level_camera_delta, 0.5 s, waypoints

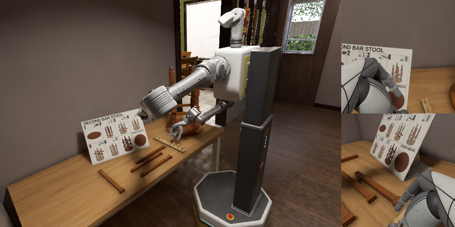R -1 735 1264, -20 82 -53, -94 -1 33, 13, tips 15 30 134, 17 72 136, 7 47 80, -11 44 71. L -154 527 1188, 32 82 47, 83 0 -56, 13, tips 15 -30 134, 17 -72 135, 7 -47 80, -11 -43 71. Base. Camera 1411, -2 39 92, 100 4 0

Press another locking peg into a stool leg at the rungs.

R498507501500501501499t500500500i499501499m500500500r500500499 L500500500t500500500i500500500m500500500r500500499 B500500500
